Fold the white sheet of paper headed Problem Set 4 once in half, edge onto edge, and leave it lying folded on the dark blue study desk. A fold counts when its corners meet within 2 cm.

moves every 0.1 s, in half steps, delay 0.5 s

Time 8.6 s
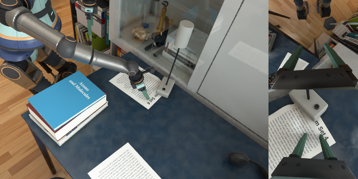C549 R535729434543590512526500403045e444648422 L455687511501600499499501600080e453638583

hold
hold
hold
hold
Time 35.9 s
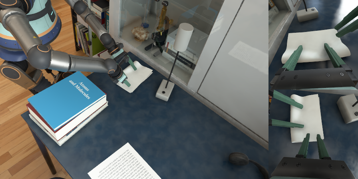C549 R509725448538585536569500428025e427645402 L515727470564559450439500421080e436682558

L469494522
L473522518
L484542512
L493546505
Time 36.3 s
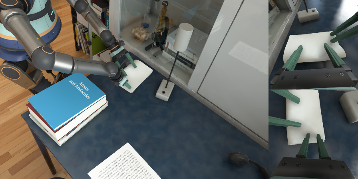C549 R510729449539585537569500428025e428646403 L514721471562563454440500420080e438680560

L498542502
L500524500
L500508500
L500492500
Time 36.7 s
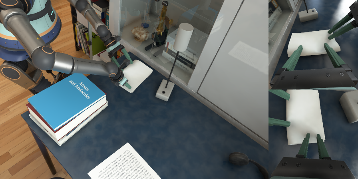C549 R510729449539585537569500428025e428646403 L508721475562563454440500420080e436684566

L502476502
L507466509
L511466520
L519478535e506496527
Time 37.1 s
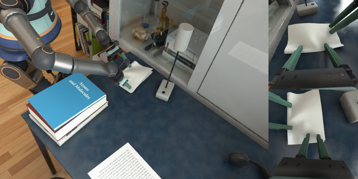C549 R510729449539585537569500428025e428646403 L508727475562563453440500420080e434686565

L524494544
L521516537
L515530524
L507540511
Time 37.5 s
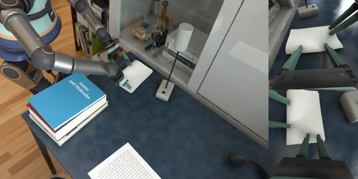C549 R510729449539585537569500428025e428646403 L508722477562563454440500420080e437684568

L502534502
L500520500
L500506500
L500492500
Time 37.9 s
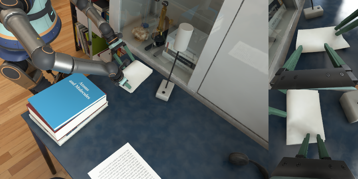C549 R510729449539585537569500428025e428646403 L512722484562563454440500420080e437684573

L498476498
L490464486
L480466471
L468478453
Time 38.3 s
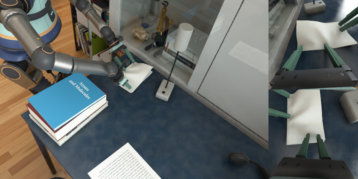C549 R510729449539585537569500428025e428646403 L513727485562563453440500420080e436685573

L461494446
L458504441
L463508446
L469520459
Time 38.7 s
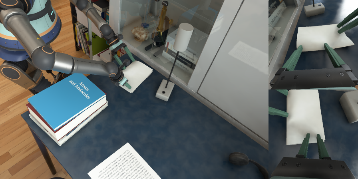C549 R510729449539585537569500428025e428646403 L511722483562563453440500420080e437684572

L479530475
L492534489e497500492
L499532496e503498496
L502520502
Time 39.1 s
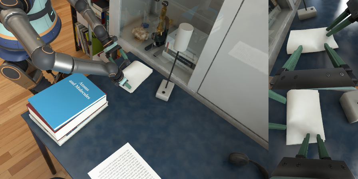C549 R510729449539585537569500428025e428646403 L503721472562563453440500420080e435685564

L500508502
R498494500 L500490502
R496476497 L500472502
R493454489 L500450502
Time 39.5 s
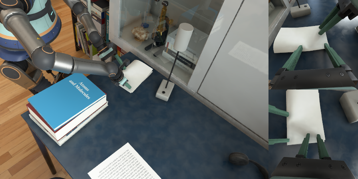C549 R510729449539585537569500428025e428646403 L499726467562563454440500420080e433686561

R488446484 L495448503
R492464489 L495466503
R497488495
L500500500
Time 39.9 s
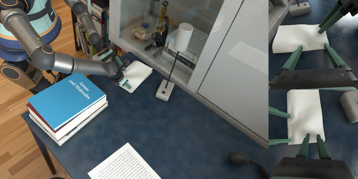C549 R510728449538585536569500428025e427645402 L499726467562563453440500420080e434685561

hold
hold
hold
R495466493500500500540e487480490 L493472505
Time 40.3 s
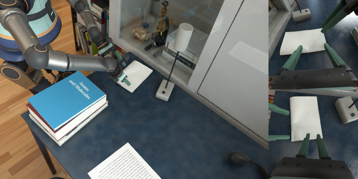C549 R508719446538585536569499428025e424642399 L499717468562563454440500420080e436683563

R490432486500500500540e478468483 L486442510
R486416484500500500540 L480432515
R483422479500500500540 L475438519
R485430478500500500535 L471448522
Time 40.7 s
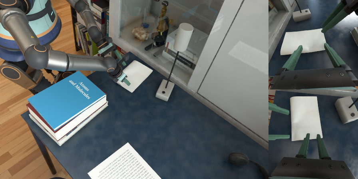C549 R508719446538585536569500428025e424642399 L499717468562563454440500420080e436683563

R486442482 L471456520
R491466491 L484476512
L495492503
hold
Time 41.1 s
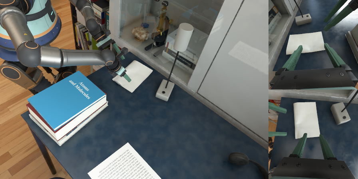C549 R505704443539585536569499428054e418636395 L494705471562563454440500420080e438681567

hold
R500500500
hold
hold
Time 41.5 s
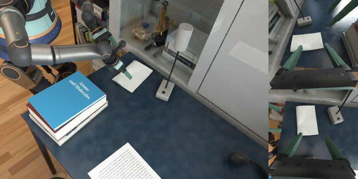C549 R503696440539585536569499428080e414634393 L491699474562563454440500420080e439680570

hold
hold
hold
hold
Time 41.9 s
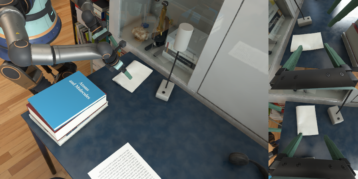C549 R503696440539585536569499428080e414634393 L491699474562563454440500420080e439680570

hold
hold
hold
hold
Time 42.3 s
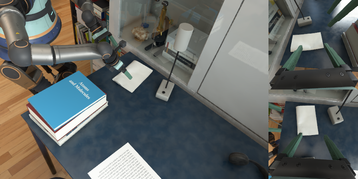C549 R503696440539585536569499428080e414634393 L491699474562563454440500420080e439680570

done
